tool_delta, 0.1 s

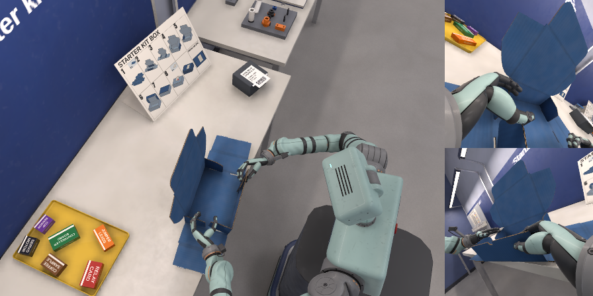R 103 1286 622, -29 21 -93, -94 -24 23, 4, tips 13 48 102, 17 65 106, 4 64 105. L -51 1251 464, 28 11 96, 96 -10 -27, 47, tips 13 -10 104, 18 -69 105, 5 -69 105. Base. Camera 2137, 0 86 51, 100 0 0

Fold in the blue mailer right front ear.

R501491503499500500496t503517491i500485496m500491498 L499501500498499498501t500500500i500500500m495498501
